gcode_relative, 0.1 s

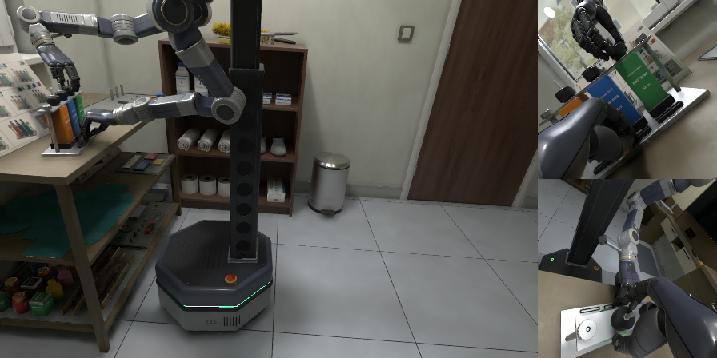R 509 -25 937, 0 0 -100, -85 53 0, 47, tips 15 16 124, 24 78 125, 6 78 125, -10 40 66, -21 39 60. L 430 48 789, 58 -2 -81, -81 2 -58, 0, tips 14 -48 122, 21 -55 126, 3 -51 126, -13 -47 122, -28 -49 109. Base. Camera -147 1175 1199, -5 -89 -45, -100 3 5

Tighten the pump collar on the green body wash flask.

T1 G91 G1 X0.2 Y0.7 Z0.0 A-0.1 B0.0 C-0.6 S30.5
T1 M100 (thumb) 0.0 8.0 0.0
T1 M100 (index) 0.0 -7.0 0.0
T1 M100 (middle) 0.0 -7.0 0.0
T2 G91 G1 X0.0 Y0.0 Z0.0 A0.0 B0.0 C0.0 S0.1
